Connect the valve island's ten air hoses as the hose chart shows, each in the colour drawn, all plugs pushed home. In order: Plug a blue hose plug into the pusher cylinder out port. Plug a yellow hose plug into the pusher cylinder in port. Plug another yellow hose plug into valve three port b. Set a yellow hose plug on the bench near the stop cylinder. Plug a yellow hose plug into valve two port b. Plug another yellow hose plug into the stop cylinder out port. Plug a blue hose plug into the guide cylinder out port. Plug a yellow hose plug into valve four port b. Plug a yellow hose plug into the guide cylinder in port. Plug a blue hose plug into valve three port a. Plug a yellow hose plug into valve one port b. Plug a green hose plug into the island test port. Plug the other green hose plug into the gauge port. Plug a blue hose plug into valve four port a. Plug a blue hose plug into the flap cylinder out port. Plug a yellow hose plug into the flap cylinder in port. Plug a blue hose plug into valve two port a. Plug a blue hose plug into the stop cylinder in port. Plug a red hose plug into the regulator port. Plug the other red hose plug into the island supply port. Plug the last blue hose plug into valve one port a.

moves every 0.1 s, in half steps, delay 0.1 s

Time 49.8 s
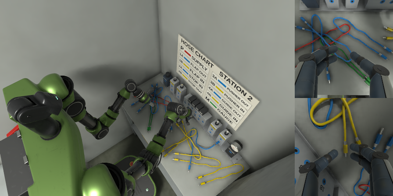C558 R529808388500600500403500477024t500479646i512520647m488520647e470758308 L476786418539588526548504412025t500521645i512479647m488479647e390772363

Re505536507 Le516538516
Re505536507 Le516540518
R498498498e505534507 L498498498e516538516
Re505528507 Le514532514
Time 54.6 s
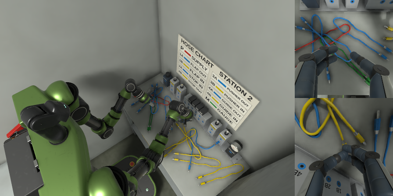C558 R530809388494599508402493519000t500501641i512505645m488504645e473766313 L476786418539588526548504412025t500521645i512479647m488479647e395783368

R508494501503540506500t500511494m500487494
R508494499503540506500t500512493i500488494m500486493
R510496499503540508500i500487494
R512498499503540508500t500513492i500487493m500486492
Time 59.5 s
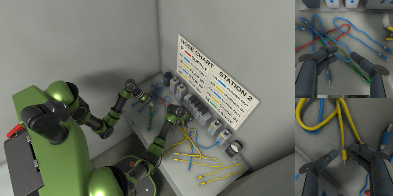C558 R529816388499600502401500487024t500479646i512520647m488520647e470770309 L476786418539588526548504412025t500521645i512479647m488479647e395783368

hold
R500502498
hold
Rt500505500i500495500m500495500
hold
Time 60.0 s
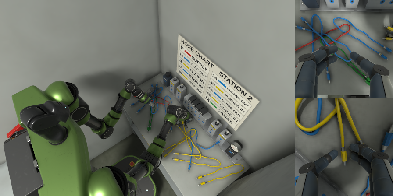C558 R529817388499600502401500488024t500479645i512520647m488520647e470770309 L476786418539588526548504412025t500521645i512479647m488479647e395783367

Rm500495500
Rt500505500i500495500m500495500
Rt500505500i500495500m500495500
Rt500505500i500495500m500495500
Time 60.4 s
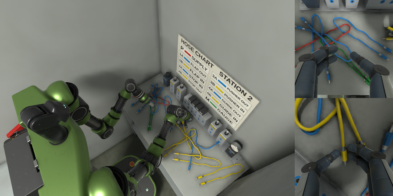C558 R529817388499600503401500488014t500484645i512515646m488514647e470770309 L476786418539588526548504412025t500521645i512479647m488479647e395783368

Rt500501500i500495500m500499500
Rt500499500i500495500
Rt500502499i500499500m500497499
R500500498t500506498i500498499m500495498
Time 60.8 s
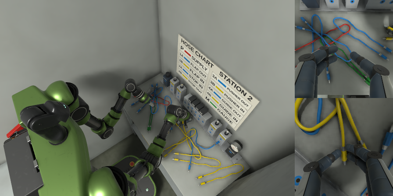C558 R529817388499600503401500488008t500486646i512510647m488513647e470770309 L476786418539588526548504412025t500521645i512479647m488479647e395783368

R500500498t500509497i500497498m500493497
R500498498t500510496i500494497m500492497
hold
hold
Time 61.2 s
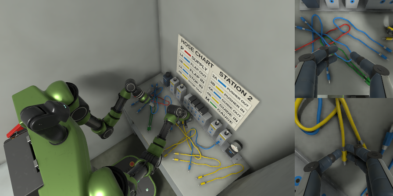C558 R529818388499600502401499488006t500488645i512510646m488512647e470770309 L476786418539588526548504412025t500521645i512479647m488479647e395783368

R500496496
R500492498
R500488498
R500484498
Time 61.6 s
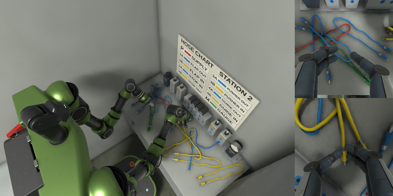C558 R529817388499600503401499488006t500488645i512510646m488512647e470770309 L476786418539588526548504412025t500521645i512479647m488479647e395783368

R500486496
hold
hold
R498498498
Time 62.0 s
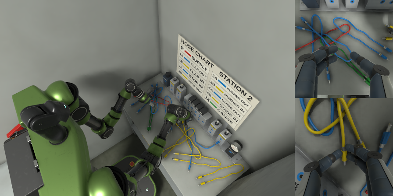C558 R529815388499600503401500488006t500488645i512510646m488512647e470770309 L476786418539588526548504412025t500521645i512479647m488479647e395783368

hold
hold
R500498498
hold
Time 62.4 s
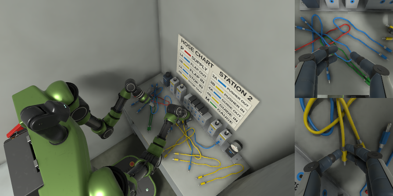C558 R529815388499600503401499488006t500488645i512510646m488512647e470770309 L476786418539588526548504412025t500521645i512479647m488479647e395783368

R500490500500502500500
R502482500500506500500
R504472501500514500500
R506470503500524500500
R506474503500532504500
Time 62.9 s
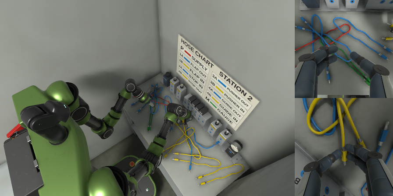C558 R529813388499600503400499491006t500488645i512510646m488512647e470769310 L476786418539588526548504412025t500521645i512479647m488479647e395783368

R506480501501536506500
R508486499503538508500
R510490497503540508500m500498499
R510492497505540507500t500498503i500500502m500499502
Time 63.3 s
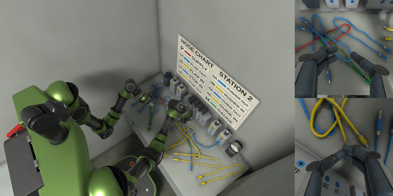C558 R531809389497600504401496513000t500495642i512505644m488505645e473765314 L476786418539588526548504412025t500521645i512479647m488479647e395783368

R510492497505538509500
R510492499505538509500t500499503i500499502
R508494499505538509500t500498501i500501501m500501500
R510496499505538507500t500503499i500498499m500497499
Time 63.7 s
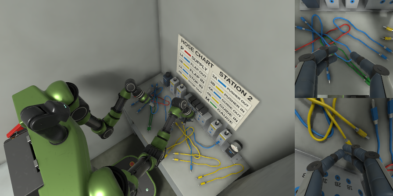C558 R532808389493599508407490536000t500493645i512506646m488505647e476762317 L476786418539588526548504412025t500521645i512479647m488479647e395783367

R512496499505538507500t500507497i500495498m500494498
R514498500503538508500t500508496i500493497m500493497
R516496502505538509500
R519500504505538509500
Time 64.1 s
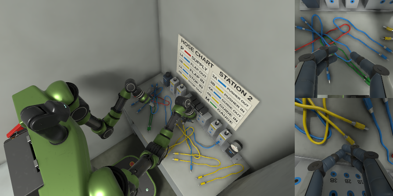C558 R535807390491599513419485557000t500495644i512504646m488503646e479759319 L476786418539588526548504412025t500521645i512479647m488479647e395783367

R521498505505538507500m500495498
R521500505505534507500i500496498
R519498504505528505500
R512500502503522506500
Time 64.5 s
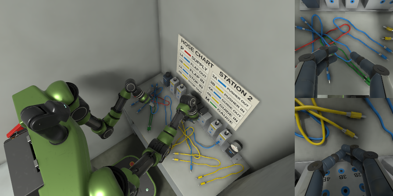C558 R538807391489598519436479574000t500495644i512503645m488503646e484755322 L476786418539588526548504412025t500521645i512479647m488479647e395783367

R508500501502516504500
R504500500
hold
hold
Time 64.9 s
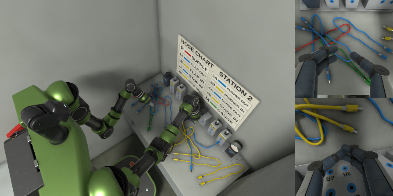C558 R540808392489597522445476580000t500495644i512503645m488503646e486752323 L476786418539588526548504412025t500521645i512479647m488479647e395783367

hold
R496496497500494498500t500504498i500497498m500496498
R493494493498486498500t500500499i500501500m500501500
R487492492498474496500t500493501i500507501m500508500
R483490490497466494500t500493502m500508501
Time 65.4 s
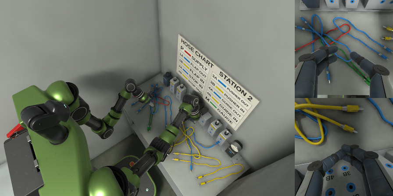C558 R540807391489597521442477578000t500495644i512504645m488503646e486753323 L476786418539588526548504412025t500521645i512479647m488479647e395783367

R480490488495460493500t500490502i500510501m500511501
R480490488495458493500t500495501i500506501m500506501
R478492489495458493500t500493500i500508500m500507500
R479492491497458492500t500497500i500504500m500504500
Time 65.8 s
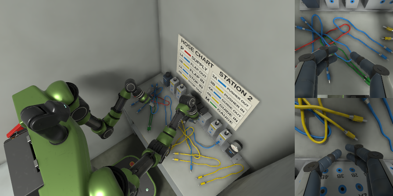C558 R537806390488598515425481563010t500486646i512512646m488513647e482757321 L476786418539588526548504412025t500521645i512479647m488479647e395783367

R479494491497458494500t500495500i500505500m500505500
R479494491497460494500t500496500i500504500m500504500
R479498491497460494500
R479498491499458492500i500502500m500502500
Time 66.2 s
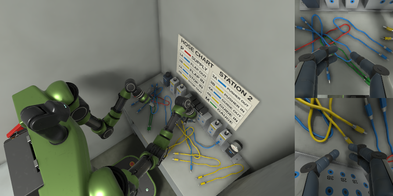C558 R533805388489599510410485542020t500481645i512518646m488518647e478761317 L476786418539588526548504412025t500521645i512479647m488479647e395783367

R479500491499458492500
R479498491499458494500
R479500493499458494500
R479500493499458494500
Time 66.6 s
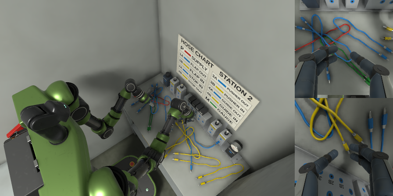C558 R529805387491599506402490517024t500479645i512520646m488520647e474766313 L476786418539588526548504412025t500521645i512479647m488479647e395783367

R477502493499458494500
R477502493499460494500
R477504493499460494500
R477506495499458494500
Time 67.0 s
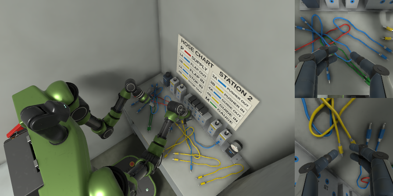C558 R525805386494600503401494488024t500479645i512520646m488520647e469770308 L476786418539588526548504412025t500521645i512479647m488479647e395783368

R477508495499458494500
R477508495499460494500
R479508495500464496500
R481508496501468496500
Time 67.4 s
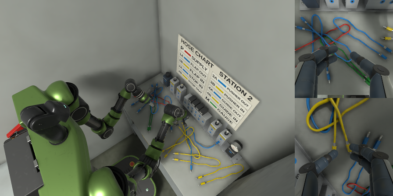C558 R522807385497600501406497465024t500479645i512520646m488520647e467772305 L476786418539588526548504412025t500521645i512479647m488479647e395783368

R488506498501476496500
R490504497502484498500
R496500497500492498500
R498500496500496500500
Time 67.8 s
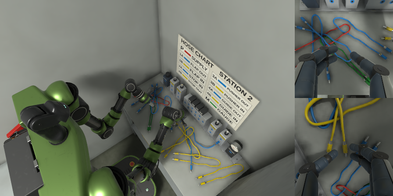C558 R519808385499600501413500450024t500479645i512520646m488520647e465774302 L476786418539588526548504412025t500521645i512479647m488479647e395783368

hold
hold
R496502500
R495506505498500498500
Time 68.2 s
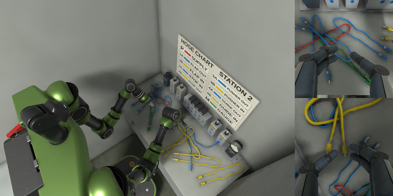C558 R519808385499600501414500449024t500479645i512520646m488520647e465774301 L476786418539588526548504412025t500521645i512479647m488479647e395783368

R493516509
R491524509498500498500
R493530507
R495528505
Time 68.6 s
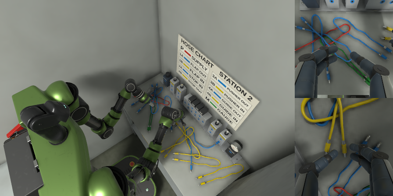C558 R518811387500600500414500449024t500479645i512520646m488520647e464774302 L476786418539588526548504412025t500521645i512479647m488479647e395783368

R498526500
R500522498
R500518496
R500512498
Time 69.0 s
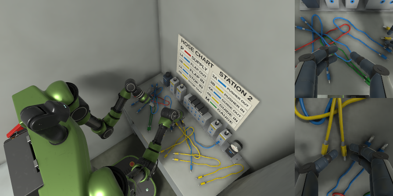C558 R517816387500600499414500449024t500479645i512520646m488520647e464774302 L476786418539588526548504412025t500521645i512479647m488479647e395783368

hold
hold
hold
Rt500505500i500495500m500495500
hold
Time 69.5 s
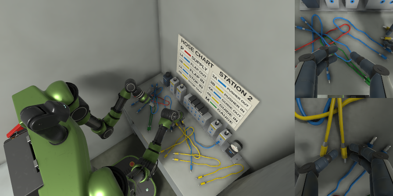C558 R517818387500600500414500449024t500479645i512520646m488520647e464775302 L476786418539588526548504412025t500521645i512479647m488479647e395783368

Rm500495500
Rt500505500i500495500m500495500
Rt500505500i500495500m500495500
Rt500505500i500495500m500495500
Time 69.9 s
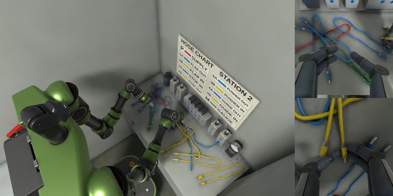C558 R517818387500600500414500449013t500484645i512515647m488515647e464775302 L476786418539588526548504412025t500521645i512479647m488479647e395783368

Rt500501500i500499500m500499500
Rt500505498i500497498m500496498
R498500498t500510496i500493497m500493497
R498498498t500513494i500490496m500490496
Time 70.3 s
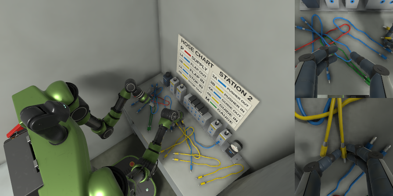C558 R517817387500600500414500449009t500486646i512513647m488513647e464775302 L476786418539588526548504412025t500521645i512479647m488479647e395783368

hold
R498496498i500490496m500490496
R500492498
R500490498
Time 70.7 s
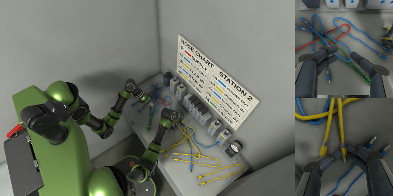C558 R517817387500600499414500449007t500488645i512512646m488512647e464775302 L476786418539588526548504412025t500521645i512479647m488479647e395783368

R500486498
R500480498
R500480498
hold
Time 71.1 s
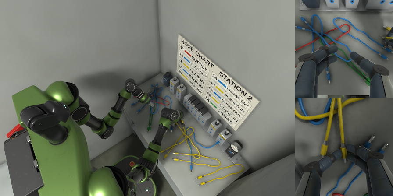C558 R517815387500600499414500449007t500488645i512512646m488512646e464774302 L476786418539588526548504412025t500521645i512479647m488479647e395783368

R500496498498500500500
hold
hold
R498498498
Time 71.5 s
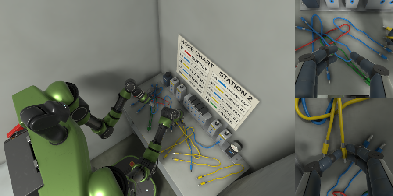C558 R517814387500600499414499449007t500488645i512512646m488512646e464774303 L476786418539588526548504412025t500521645i512479647m488479647e395783368

hold
hold
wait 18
R501486496502506500500
R505472491502512500500
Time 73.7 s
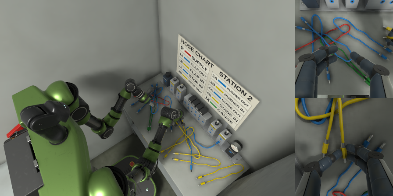C558 R517814387500600499414499449007t500488645i512512646m488512646e464774303 L476786418539588526548504412025t500521645i512479647m488479647e395783368

R510452487502522500500
R514442484500530500500
R520444481500536500500
R524452479500536500500
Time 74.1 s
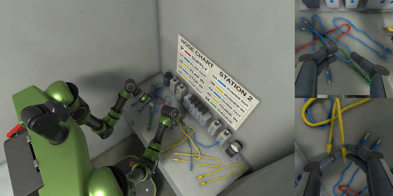C558 R519807386500600500409500459007t500488645i512512646m488512646e465773304 L476786418539588526548504412025t500521645i512479647m488479647e395783368

R527464472500536500500
R529468470500538500500
R532470468500538500500
R534472467498538500500
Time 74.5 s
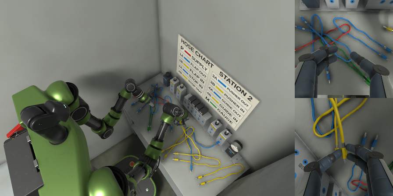C558 R524800382500600500402500481007t500488645i512512646m488512646e467772306 L476786418539588526548504412025t500521645i512479647m488479647e395783368

R536476467498536500500
R538478465498536500500
R540480463500536500500
R543482458500538500500
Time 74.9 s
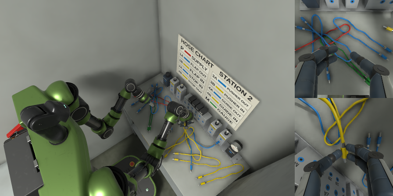C558 R530795376499600500400499505007t500488645i512512646m488512646e471770307 L476786418539588526548504412025t500521645i512479647m488479647e395783368

R545484456500538498500
R547488456498536498500t500510496i500489496m500489496
R547492456500536500500
R551496453500536500500
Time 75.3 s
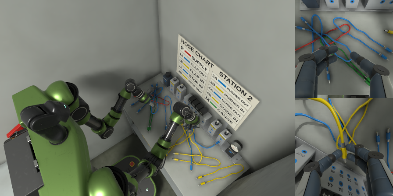C558 R538793369500600500404500528007t500488645i512512646m488512646e475769308 L476786418539588526548504412025t500521645i512479647m488479647e395783367

R554500451500538500500
R558502446500536500500
R562504444500536500500
R562504444500534500500
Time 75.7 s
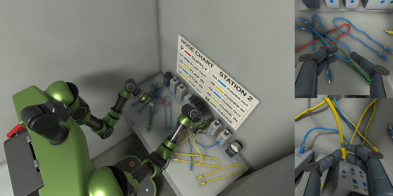C558 R550793359499600500414499552007t500488645i512512646m488512647e482766306 L476786418539588526548504412025t500521645i512479647m488479647e395783367

R563504444498534498500
R564502446498534498500
R564504450500536500500
R561504456500536500500
